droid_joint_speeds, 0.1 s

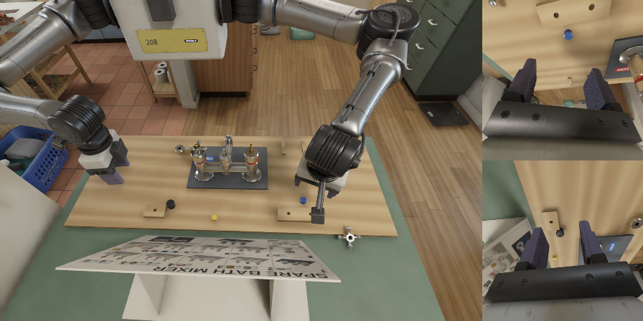R joints 78 32 -85 109 -100 92 -18, 474 -97 1010, 0 0 -100, -100 -8 0, 46. L joints 87 59 -99 93 93 -92 11, 498 396 994, -23 6 -97, -39 -92 4, 68. Torso joints 385. Base. Camera 816 253 1485, -62 -6 -78, -4 100 -5

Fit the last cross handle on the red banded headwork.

[0.00, 0.00, 0.00, 0.00, 0.00, 0.00, 0.01, 0.52, -0.14, -0.10, 0.01, -0.63, 0.07, 0.02, 0.13, 0.27, 0.000, 0.000, 0.000, 0.00]
